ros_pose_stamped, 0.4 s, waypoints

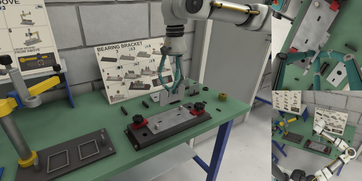R 549 -116 947, -2 0 -100, 100 -4 -2, 1, tips 0 -10 200, 4 3 198, -5 3 198. Base. Camera 142 244 1225, 80 -39 -46, -47 -88 -6
pose: {position: {x: 0.5493, y: -0.1161, z: 0.9473}, orientation: {x: -0.720, y: -0.694, z: 0.006, w: 0.006}}
gripper: {position: 0.0012}
thumb: {thumb_x: 0.0000, thumb_y: -0.0097, thumb_z: 0.2003}
index: {index_x: 0.0044, index_y: 0.0034, index_z: 0.1980}
middle: {middle_x: -0.0047, middle_y: 0.0034, middle_z: 0.1981}
base: {forward: 0.0000, left: 0.0000, turn_left: 0.000}

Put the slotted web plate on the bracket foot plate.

pose: {position: {x: 0.5124, y: -0.0763, z: 0.9204}, orientation: {x: -0.720, y: -0.694, z: 0.012, w: 0.011}}
gripper: {position: 0.0162}
thumb: {thumb_x: 0.0000, thumb_y: 0.0123, thumb_z: 0.1914}
index: {index_x: -0.0085, index_y: -0.0133, index_z: 0.1895}
middle: {middle_x: 0.0084, middle_y: -0.0133, middle_z: 0.1894}
base: {forward: -0.0003, left: 0.0000, turn_left: 0.000}
